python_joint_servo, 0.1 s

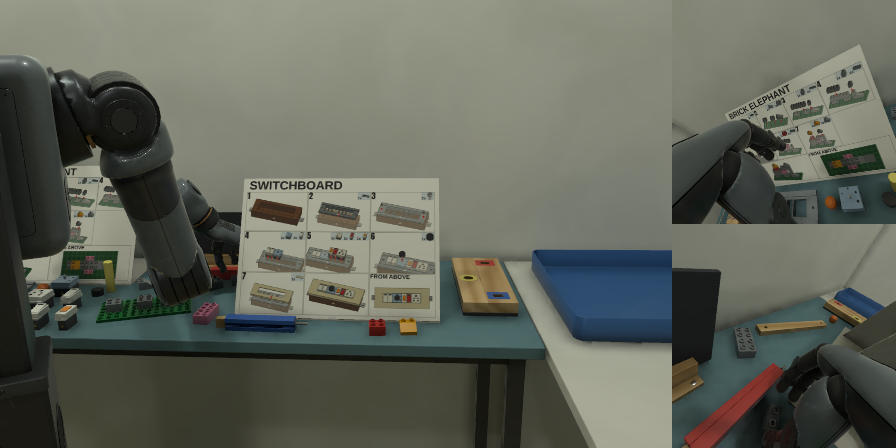R joints 9 14 3 87 -25 -91 102, 524 -466 808, 22 -4 -97, -20 -98 0, 43, tips 16 17 123, 26 76 125, 6 77 125, -13 40 67. L joints 95 37 -79 82 -114 72 -109, 604 -59 1044, 0 0 -100, -100 0 0, 96, tips 17 13 122, 29 -106 123, 6 -107 125, -18 -107 121. Torso joints 673. Base. Camera -830 -177 1286, 89 -36 -27, -38 -92 -3
right.servo_j([0.161, 0.244, 0.052, 1.521, -0.436, -1.594, 1.781])
right.gripper.move(0.043)
right.move_thumb(0.016, 0.017, 0.123)
right.move_index(0.026, 0.076, 0.125)
right.move_middle(0.006, 0.077, 0.125)
right.move_ring(-0.013, 0.040, 0.067)
left.servo_j([1.654, 0.639, -1.387, 1.439, -1.994, 1.265, -1.905])
left.gripper.move(0.096)
left.move_thumb(0.017, 0.013, 0.122)
left.move_index(0.029, -0.106, 0.123)
left.move_middle(0.006, -0.107, 0.125)
left.move_ring(-0.018, -0.107, 0.121)
torso.move(0.673)
base.move(0.000, 0.000, 0.000)

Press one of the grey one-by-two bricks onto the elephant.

right.servo_j([0.179, 0.264, 0.039, 1.448, -0.411, -1.570, 1.791])
right.move_thumb(0.016, 0.018, 0.123)
right.move_index(0.027, 0.076, 0.125)
right.move_middle(0.006, 0.076, 0.125)
left.servo_j([1.654, 0.640, -1.388, 1.442, -1.995, 1.264, -1.903])
torso.move(0.674)
